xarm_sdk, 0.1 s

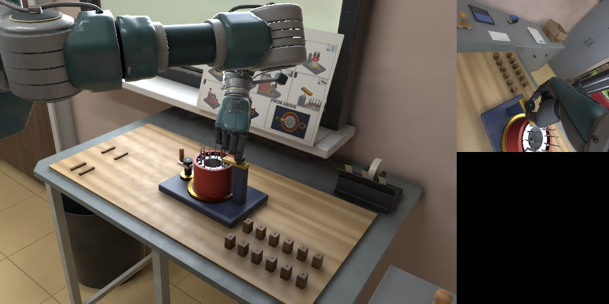R 475 -265 163, 0 0 -100, -93 -37 0, 9, tips 14 31 124, 17 65 125, 6 45 69, -10 41 62, -22 41 56. Base. Camera -298 -619 636, 79 39 -48, 46 -89 4
arm.set_servo_cartesian([474.9, -265.1, 162.7, -179.9, 0.0, -68.2])
arm.set_gripper_position(83)
arm.move_thumb(13.9, 30.8, 124.5)
arm.move_index(16.6, 65.0, 124.9)
arm.move_middle(6.3, 45.3, 69.3)
arm.move_ring(-9.8, 41.0, 61.9)
arm.move_little(-22.0, 41.0, 55.9)
base.move(0.0, 0.0, 0.0)

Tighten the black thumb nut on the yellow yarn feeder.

arm.set_servo_cartesian([475.2, -266.3, 163.0, -179.8, 0.0, -68.3])
arm.set_gripper_position(81)
arm.move_thumb(16.8, 28.3, 123.5)
arm.move_index(14.6, 68.4, 124.9)
arm.move_middle(6.3, 45.3, 68.9)
arm.move_ring(-9.8, 41.0, 61.5)
arm.move_little(-21.7, 41.0, 55.5)
base.move(0.0, -0.1, 0.0)
